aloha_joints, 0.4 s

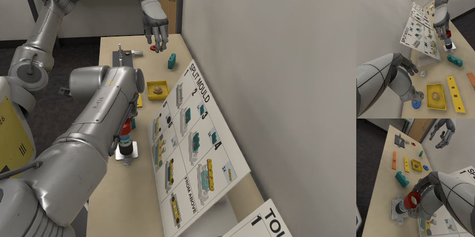R joints 111 39 -79 107 -76 49 -161, 414 139 124, 0 -1 -100, 26 97 -1, 45, tips 13 18 134, 26 79 136, 7 79 135, -12 47 60. L joints 57 115 -31 107 138 -76 -29, 458 470 224, 0 0 -100, -64 77 0, 58, tips 13 -14 134, 25 -88 135, 7 -88 135, -11 -44 71. Torso joints 477. Camera 602 -385 625, -4 75 -66, 100 8 4
[0.995, 2.009, -0.535, 1.869, 2.411, -1.326, -0.499, 0.56, 0.013, -0.014, 0.134, 0.025, -0.088, 0.135, 0.007, -0.088, 0.135, -0.011, -0.044, 0.071, 1.946, 0.686, -1.377, 1.863, -1.328, 0.860, -2.814, 0.43, 0.013, 0.018, 0.134, 0.026, 0.079, 0.136, 0.007, 0.079, 0.135, -0.012, 0.047, 0.060, 0.477]

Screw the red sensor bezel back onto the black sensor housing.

[0.995, 2.009, -0.535, 1.869, 2.411, -1.326, -0.500, 0.56, 0.013, -0.014, 0.134, 0.025, -0.087, 0.135, 0.007, -0.088, 0.135, -0.011, -0.044, 0.071, 1.934, 0.680, -1.387, 1.869, -1.350, 0.847, -2.804, 0.28, 0.008, 0.041, 0.129, 0.025, 0.067, 0.133, 0.008, 0.069, 0.131, -0.011, 0.046, 0.060, 0.477]
